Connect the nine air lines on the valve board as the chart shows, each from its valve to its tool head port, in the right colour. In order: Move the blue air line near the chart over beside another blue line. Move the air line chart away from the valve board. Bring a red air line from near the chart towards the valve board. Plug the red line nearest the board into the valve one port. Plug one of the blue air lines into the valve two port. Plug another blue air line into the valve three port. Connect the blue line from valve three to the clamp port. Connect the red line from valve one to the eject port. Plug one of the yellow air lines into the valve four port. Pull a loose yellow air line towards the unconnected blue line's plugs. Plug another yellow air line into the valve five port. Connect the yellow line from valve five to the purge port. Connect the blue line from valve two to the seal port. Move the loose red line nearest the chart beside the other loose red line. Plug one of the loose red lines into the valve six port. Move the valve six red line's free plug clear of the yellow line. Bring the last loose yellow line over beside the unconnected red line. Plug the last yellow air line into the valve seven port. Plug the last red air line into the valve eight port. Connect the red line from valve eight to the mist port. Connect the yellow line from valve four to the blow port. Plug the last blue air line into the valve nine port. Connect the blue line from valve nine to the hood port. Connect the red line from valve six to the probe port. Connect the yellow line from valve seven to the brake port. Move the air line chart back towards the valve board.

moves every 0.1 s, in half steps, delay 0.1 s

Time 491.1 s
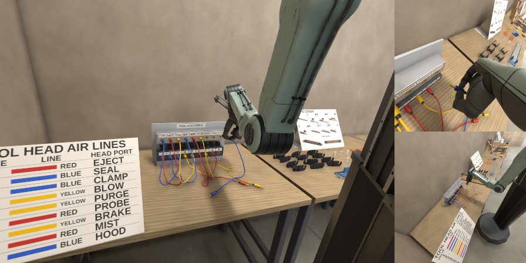C519 R544583461470595499580525555001t523541629i525568631m508554576r486551567e546535357

R502582528485526517500
R492580521486526515500
R481576517487526514500
R477562516489522510500
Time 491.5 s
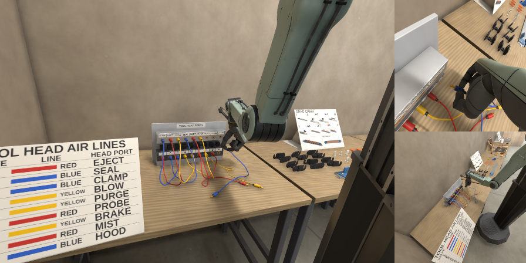C519 R544601467457590495584542535001t523541629i525568631m508554576r486551567e546531369

R478542514492518507500
R485524513496512505500
R491508514
R496500509
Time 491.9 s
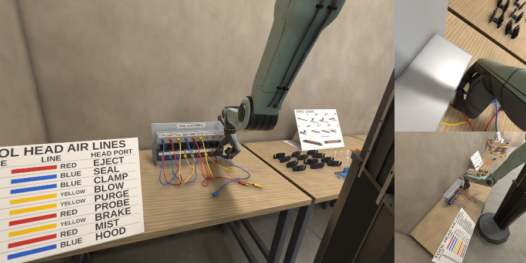C519 R539612471450587495584550520001t523541629i525568631m508554576r486551567e545527379

hold
hold
hold
R500498504500502500500
